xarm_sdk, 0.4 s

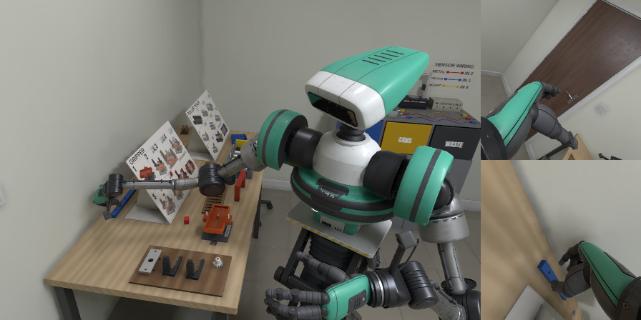R 296 -786 891, -56 -25 -79, 50 -86 -9, 21, tips 15 21 125, 15 72 125, 7 44 74, -10 40 66, -22 39 59. L 460 78 1226, 9 -99 -10, -100 -9 -2, 96, tips 15 12 123, 21 -106 124, 4 -106 125, -13 -107 122, -28 -104 102. Base. Camera 864 265 1686, -71 -53 -47, -61 79 3
right.set_servo_cartesian([296.4, -786.4, 891.2, -173.6, 37.7, 34.1])
right.set_gripper_position(188)
right.move_thumb(14.6, 21.5, 124.7)
right.move_index(15.3, 71.6, 124.8)
right.move_middle(6.5, 43.9, 74.2)
right.move_ring(-9.8, 40.1, 66.0)
right.move_little(-21.6, 39.3, 59.3)
left.set_servo_cartesian([460.4, 77.8, 1225.9, -167.1, -83.9, -97.9])
left.set_gripper_position(850)
left.move_thumb(15.0, 12.0, 123.1)
left.move_index(21.1, -105.6, 124.2)
left.move_middle(4.0, -106.2, 125.3)
left.move_ring(-12.6, -106.9, 121.5)
left.move_little(-28.1, -104.4, 102.2)
base.move(0.0, 0.0, 0.0)

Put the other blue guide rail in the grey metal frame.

right.set_servo_cartesian([297.9, -785.9, 889.6, -173.7, 37.7, 34.1])
right.set_gripper_position(187)
right.move_thumb(14.7, 21.5, 124.7)
right.move_index(15.2, 71.4, 124.8)
right.move_middle(6.5, 43.9, 73.8)
right.move_little(-21.4, 39.3, 59.4)
left.set_servo_cartesian([460.3, 77.8, 1225.9, -167.1, -83.9, -97.8])
base.move(-0.1, 0.0, 0.0)
